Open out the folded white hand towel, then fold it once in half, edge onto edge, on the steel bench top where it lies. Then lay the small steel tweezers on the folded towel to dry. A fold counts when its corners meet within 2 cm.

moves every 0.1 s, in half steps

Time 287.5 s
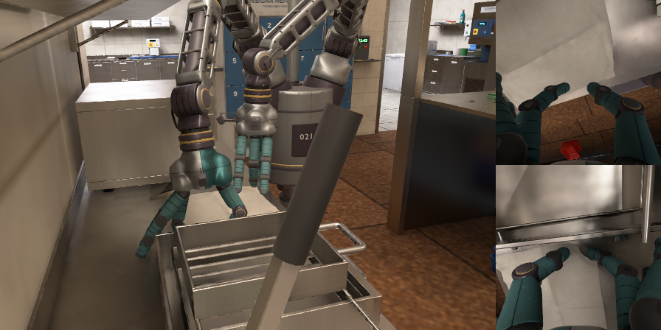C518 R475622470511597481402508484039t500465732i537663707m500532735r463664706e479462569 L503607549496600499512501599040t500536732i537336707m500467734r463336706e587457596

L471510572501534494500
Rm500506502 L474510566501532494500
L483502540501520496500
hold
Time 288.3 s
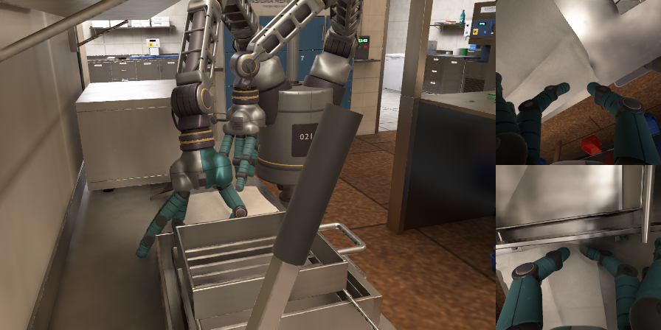C518 R475622470511597480402508484039t500465732i537663707m500533735r463664706e479462569 L498609561500600500533500594040t500536732i537336707m500467734r463336706e581456598

L509526493498474500500
L511534491498470500500
L511534491498470500500
L509532493498476502500
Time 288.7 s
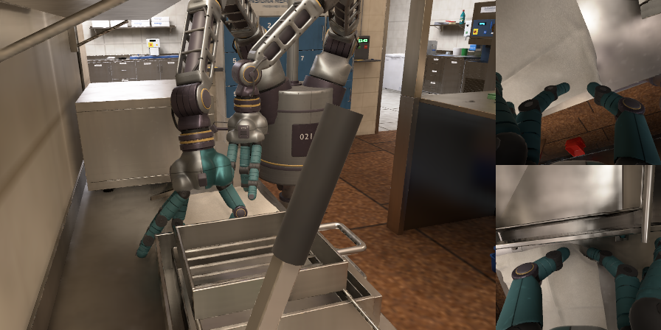C518 R475622470511597480402508484039t500465732i537663707m500533735r463664706e479462569 L499616559500600500513500599040t500536732i537336707m500467734r463336706e578459597

Rm500506501 L508530497498486502500e493522491
L504526499496494501500e495522491
L502522502e493520493
L501512504e493514495
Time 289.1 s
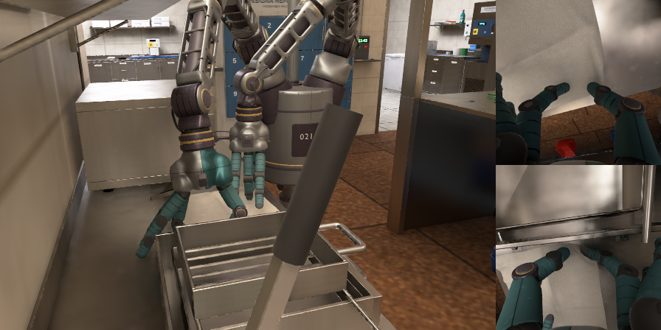C518 R475622470511597480402508484040t500465732i537663707m500533734r463664706e479462569 L500622558500600499506501600040t500535732i537336707m500467734r463336706e577462596

Le496510497
Rm500505502
hold
L502504502498500500500t500498500m500502500
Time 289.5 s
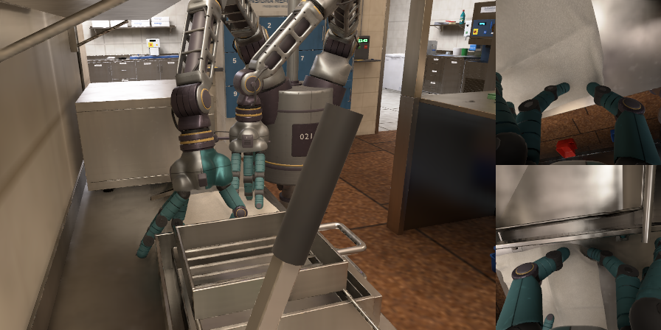C518 R475622470512597480402509484040t500465732i537663707m500533734r463664706e479462569 L500622558500600499506501600039t500535732i537336707m500467734r463336706e577462596

Lt500496500m500505500
hold
Lt500496500m500504500
Lm500504500
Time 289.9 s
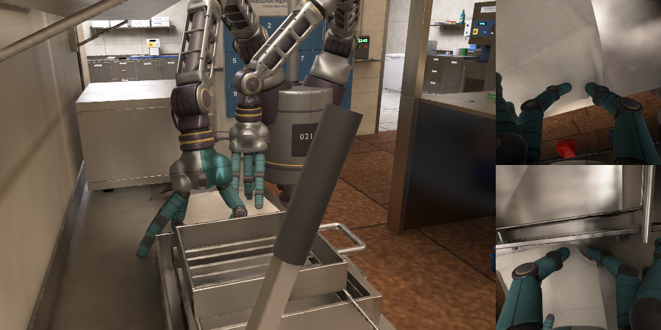C518 R475622470512597480402509484040t500465732i537663707m500533734r463664706e479462569 L500622558500600499506501600030t500530731i537336707m500472734r463336706e577462595

Lt500497501m500504500
Rm500505503 Lt500497501m500504500
Lt500497501m500504500
Lt500497500m500504500
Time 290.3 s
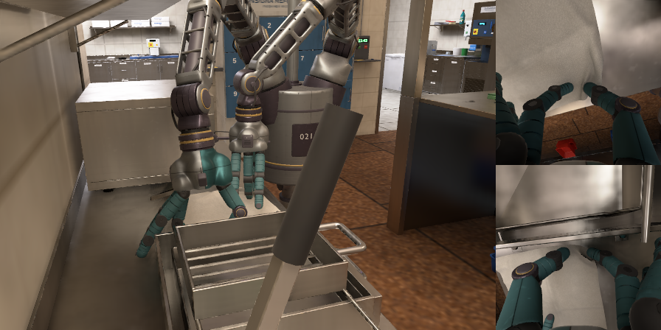C518 R475622470512597480402508484039t500465732i537663707m500533735r463664706e479462569 L500622558500600499506501600021t500526731i537336707m500477734r463336706e577462596

Lt500496500m500504500
Lm500504500
Lt500497501m500504500
L504504501t500498501m500504500
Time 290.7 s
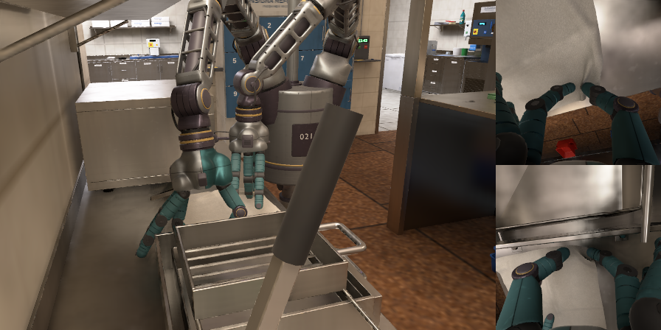C518 R475622470511597480402508484039t500465732i537663707m500532735r463664706e479462569 L500622558500600499506501600013t500522731i537336707m500481734r463336706e577462596

Lt500498501m500504500
Lt500497501m500504500
Rm500506501 Lt500497501m500504500
Lt500497501m500504500
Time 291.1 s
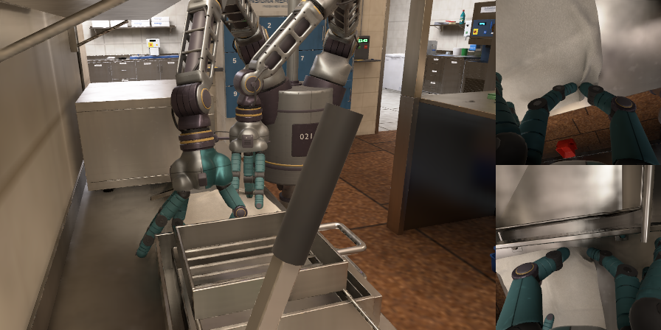C518 R475622470511597480402508484040t500465732i537663707m500533735r463664706e479462569 L500622558500600499506501600004t500518731i537336707m500486734r463336706e577462596

Lt500497501m500505500
Lt500497501m500505500
Lt500497501m500505500
Rm500505502 Lt500497501m500505500
Lt500501500m500502499
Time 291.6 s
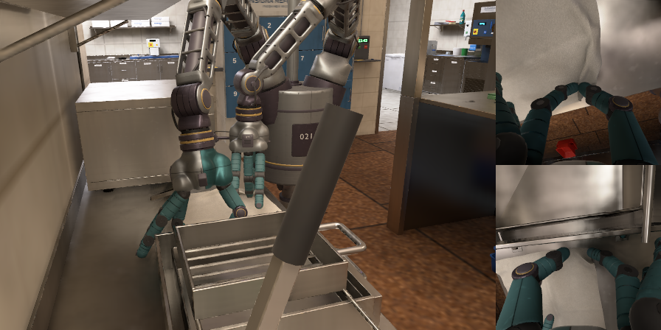C518 R475622470511597480402508484040t500465732i537663707m500533734r463664706e479462569 L500622558500600499506501600000t500514732i537336707m500490735r463336706e577462596

Lt500493497i500503503m500513494r500505504
Lt500486494i500507506m500523489r500510508
Lt500482492i500510508m500529485r500510508
Li500510508m500527486r500510508
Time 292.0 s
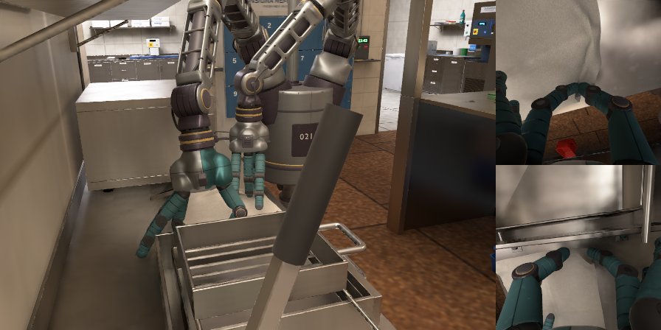C518 R475622470511597480402508484040t500465732i537663707m500533734r463664706e479462569 L500622558500600499506501600000t500512731i537344713m500492734r463345714e577462596

Li500510508r500510507
Li500510507r500511507
Li500511507r500511507
L502502502i500511507r500511507
